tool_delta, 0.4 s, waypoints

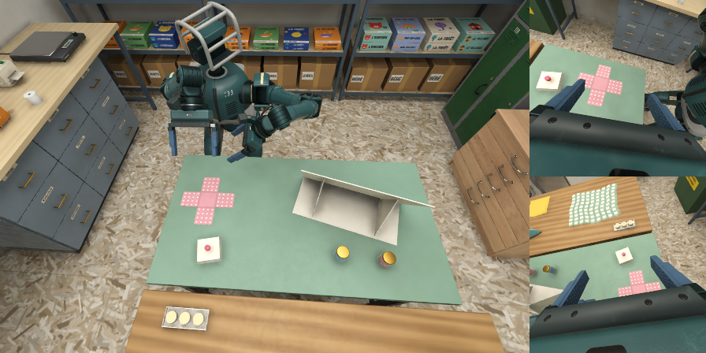R -224 560 452, -2 71 -70, -100 0 3, 110. L -127 651 550, -77 64 2, 3 0 100, 110. Base. Camera 1805, -2 84 54, 100 3 0

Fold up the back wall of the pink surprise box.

R500500499 L500500500 B503471493
